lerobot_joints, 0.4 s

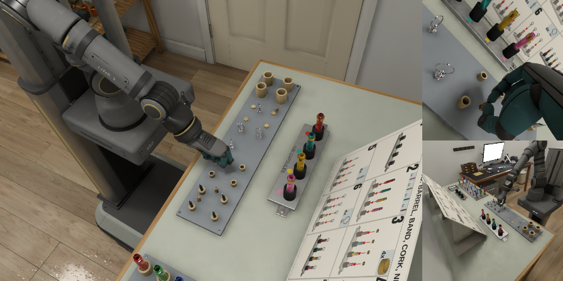R joints 121 20 111 138 -29 15 7, 415 -49 886, 0 0 -100, 100 6 0, 0, tips 15 29 90, 16 46 92, 6 37 56. Torso joints 471. Base. Camera 731 -416 1636, -39 45 -80, 84 53 -12
{"j1.pos": 121.4, "j2.pos": 19.7, "j3.pos": 110.9, "j4.pos": 138.1, "j5.pos": -29.3, "j6.pos": 14.7, "j7.pos": 7.3, "grip.pos": 0, "thumb_x.pos": 14.8, "thumb_y.pos": 29.3, "thumb_z.pos": 90.3, "index_x.pos": 15.9, "index_y.pos": 45.6, "index_z.pos": 91.8, "middle_x.pos": 5.5, "middle_y.pos": 36.9, "middle_z.pos": 56.1, "t1.pos": 470.9, "forward.pos": 0.0, "left.pos": 0.0, "turn_left.pos": 0.0}

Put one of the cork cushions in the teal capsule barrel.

{"j1.pos": 107.4, "j2.pos": 13.6, "j3.pos": 107.7, "j4.pos": 122.4, "j5.pos": -20.3, "j6.pos": 25.8, "j7.pos": 8.4, "grip.pos": 0, "thumb_x.pos": 15.1, "thumb_y.pos": 32.7, "thumb_z.pos": 88.8, "index_x.pos": 16.2, "index_y.pos": 42.4, "index_z.pos": 90.0, "middle_x.pos": 5.5, "middle_y.pos": 36.9, "middle_z.pos": 55.0, "t1.pos": 470.9, "forward.pos": 0.1, "left.pos": 0.0, "turn_left.pos": 0.0}
